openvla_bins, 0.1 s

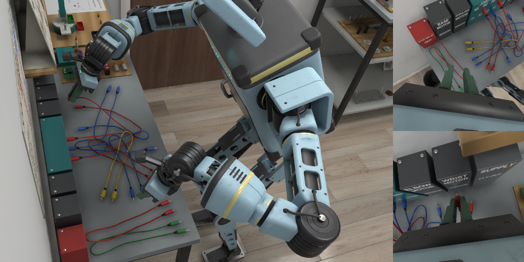R -422 -117 1454, -59 67 46, -33 -71 62, 11. L -137 156 1115, -56 42 72, 39 -63 67, 23. Base. Camera 1110, 13 -68 -72

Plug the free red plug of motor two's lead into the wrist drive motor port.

125 128 128 127 128 130 0 128 128 128 128 128 128 53 128 128 128
